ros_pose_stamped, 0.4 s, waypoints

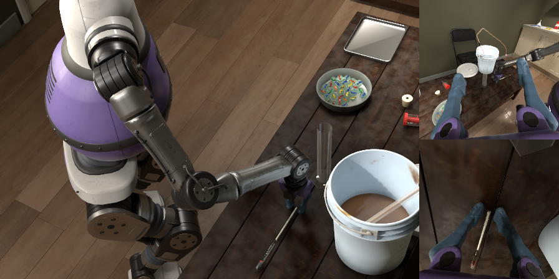R 446 -351 19, 1 1 -100, 68 -73 0, 22. L 487 78 511, 18 -97 -18, -91 -23 35, 100. Camera 88 -1483 1710, 8 65 -75, 96 -25 -11
right_pose: {position: {x: 0.4457, y: -0.3515, z: 0.0192}, orientation: {x: -0.930, y: -0.368, z: -0.008, w: 0.001}}
right_gripper: {position: 0.0219}
left_pose: {position: {x: 0.4868, y: 0.0778, z: 0.5110}, orientation: {x: 0.670, y: -0.378, z: 0.409, w: 0.491}}
left_gripper: {position: 0.1000}

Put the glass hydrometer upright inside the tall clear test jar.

right_pose: {position: {x: 0.4458, y: -0.3514, z: 0.0125}, orientation: {x: -0.930, y: -0.367, z: -0.008, w: 0.001}}
